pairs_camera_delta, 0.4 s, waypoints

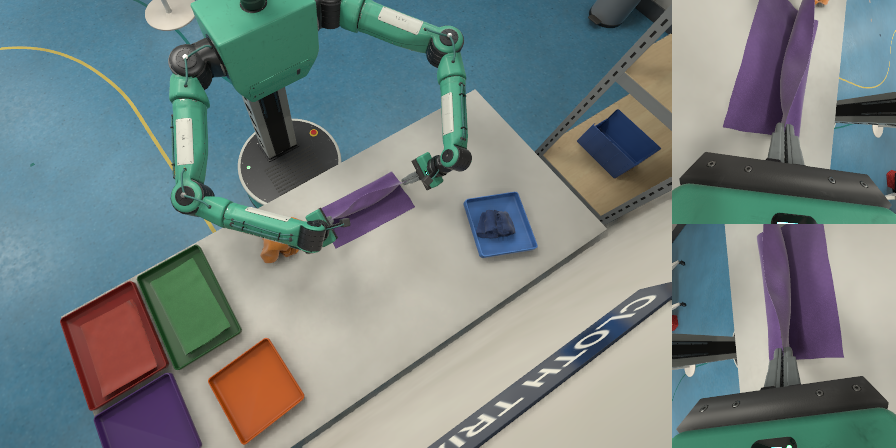R -23 -11 1216, 23 -23 95, 49 86 9, 2. L 246 -152 1264, -57 23 79, -48 -87 -10, 2. Base. Camera 2015, -1 -35 -94

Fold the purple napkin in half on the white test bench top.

R: position x=+15 y=+34 z=+19 rotation rx=+3.1 ry=-2.3 rz=+1.1 grip=-2 | L: position x=+15 y=+35 z=+19 rotation rx=+3.3 ry=-2.0 rz=+0.3 grip=-2 | base forward=+0 left=+0 turn_left=+0.0
